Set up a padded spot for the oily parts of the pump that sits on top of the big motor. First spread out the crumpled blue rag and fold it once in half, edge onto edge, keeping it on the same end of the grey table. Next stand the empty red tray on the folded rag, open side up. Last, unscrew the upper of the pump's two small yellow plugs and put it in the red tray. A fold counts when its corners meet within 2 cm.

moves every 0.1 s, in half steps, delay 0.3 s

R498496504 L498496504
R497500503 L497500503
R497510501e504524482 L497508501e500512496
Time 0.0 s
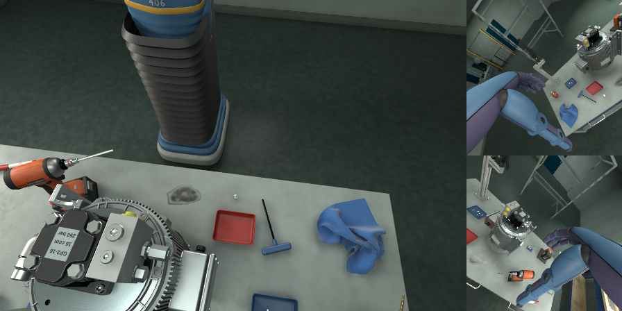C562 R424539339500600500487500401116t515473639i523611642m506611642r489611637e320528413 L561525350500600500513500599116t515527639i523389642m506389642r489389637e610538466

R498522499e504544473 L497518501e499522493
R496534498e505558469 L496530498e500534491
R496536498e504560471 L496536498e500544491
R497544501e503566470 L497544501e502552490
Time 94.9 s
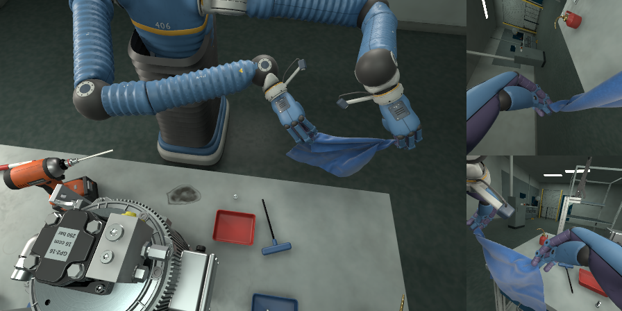C562 R565657348565571473499464407000t511541642i523535639m507551646r489542637e408640366 L622651340553585502474514595000t507462642i518455643m507450647r490458638e631640472

hold
hold
hold
hold
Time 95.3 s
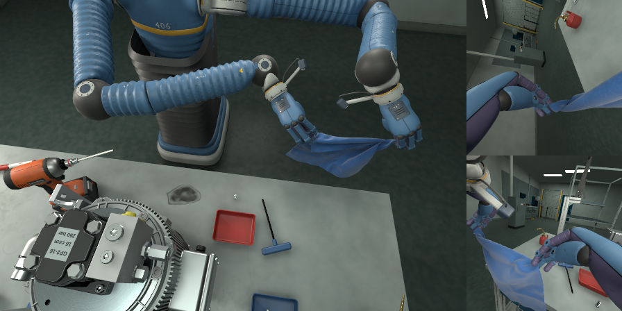C562 R565657348565571473499464407000t511541642i523535639m507551646r489542637e408640366 L622651340553585502474514595000t507462642i518455643m507450647r490458638e631640472

hold
L493494490504494502500
L491492476507486503500
L484492462510478507500
R497496501 L483494455514472509500
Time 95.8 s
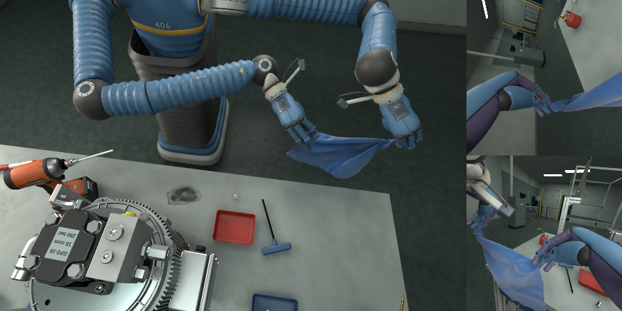C562 R565657348565571473499464407000t511541642i523535639m507551646r489542637e408640366 L622651340553585502474514595000t507462642i518455643m507450647r490458638e631640472

L481492450516468509500
L481492450516466509500
L481492450516468509500
R498496504 L481492451516468509500
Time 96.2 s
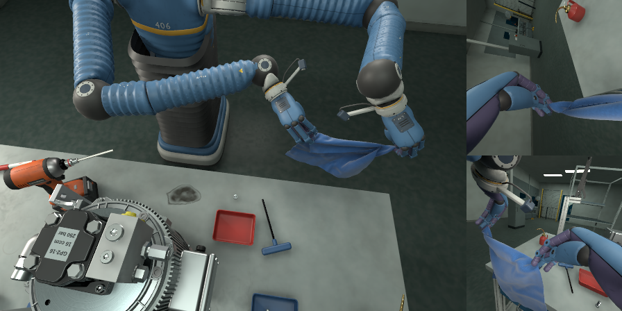C562 R565657348565571473499464407000t511541642i523535639m507551646r489542637e408640366 L620651333547587516459505591000t506462642i518455643m507450647r490458638e631630458

L478492452514468508500e465444409
L476492456514468508500e463452413
L479490460514468508500e461458418
L479494464516468509500
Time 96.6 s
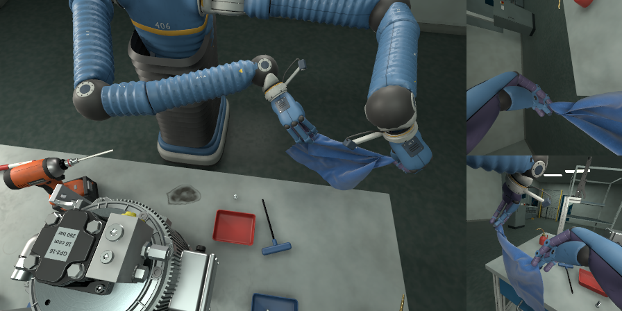C562 R565657348565571473499464407000t511541642i523535639m507551646r489542637e408640366 L615650324534587537438491578000t506462642i518455643m507450647r490458638e626618438

L478494466516468509500
L477494468514468508500
L477496469514468508500
L475496469515468511500e447464429
